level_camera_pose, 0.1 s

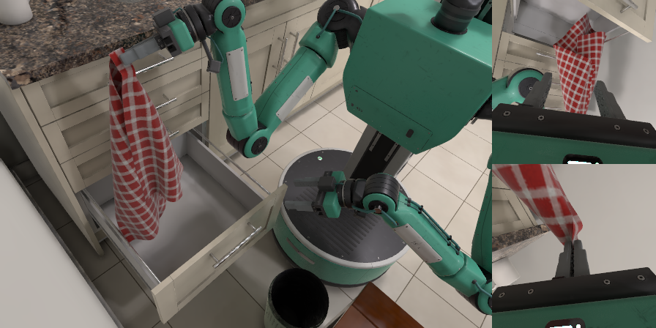R -187 378 561, -84 33 -43, 33 -32 -89, 2. L 197 681 482, -78 54 32, -38 0 -93, 65. Camera 1353, 8 76 64, 99 -11 0
R453594390416533457533468411002 L549670371422554532462500407065

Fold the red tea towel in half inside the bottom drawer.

R453594390416532457533467412000 L549670371422553532462500407065
